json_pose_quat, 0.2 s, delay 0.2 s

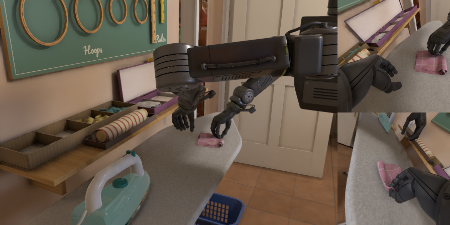R 424 -199 892, 5 7 -100, 59 80 9, 2, tips 14 36 100, 18 49 103, 3 53 104, -11 52 103, -23 54 92. L 480 1 986, -13 -22 -97, -87 50 0, 22, tips 12 -22 104, 18 -56 105, 3 -57 105, -11 -57 102, -23 -59 92. Base. Camera 37 911 1366, 48 -82 -30, -87 -50 0
{"right": {"position": [0.424, -0.199, 0.892], "rotation": [0.014, 0.310, 0.950, 0.041], "gripper": 0.002, "thumb": [0.014, 0.036, 0.100], "index": [0.018, 0.049, 0.103], "middle": [0.003, 0.053, 0.104], "ring": [-0.011, 0.052, 0.103], "little": [-0.023, 0.054, 0.092]}, "left": {"position": [0.480, 0.001, 0.986], "rotation": [0.113, 0.497, -0.858, 0.065], "gripper": 0.022, "thumb": [0.012, -0.022, 0.104], "index": [0.018, -0.056, 0.105], "middle": [0.003, -0.057, 0.105], "ring": [-0.011, -0.057, 0.102], "little": [-0.023, -0.059, 0.092]}, "base": [0.000, 0.000, 0.000]}

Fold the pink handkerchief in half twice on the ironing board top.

{"right": {"position": [0.428, -0.194, 0.890], "gripper": 0.000, "thumb": [0.015, 0.045, 0.097], "index": [0.017, 0.041, 0.101], "middle": [0.004, 0.047, 0.103], "ring": [-0.011, 0.047, 0.103], "little": [-0.023, 0.048, 0.092]}, "left": {"thumb": [0.013, -0.022, 0.104], "little": [-0.023, -0.058, 0.092]}}
